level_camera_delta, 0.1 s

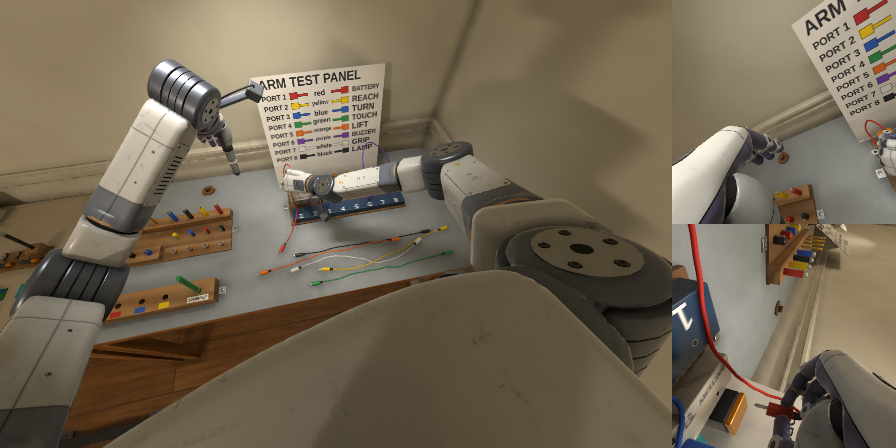R -148 632 598, -15 51 84, -99 -5 -15, 2, tips 18 34 106, 19 57 108, 7 45 63, -10 43 56, -22 42 51. L -255 386 445, 0 100 0, 46 0 -89, 96, tips 15 12 123, 21 -106 124, 4 -106 125, -13 -107 122, -28 -104 102. Base. Camera 741, 0 84 54, 100 0 0

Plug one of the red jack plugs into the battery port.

R500504502502502500499t500506497i501494497m500500501r500500500l500500500 L501500500 B500500500
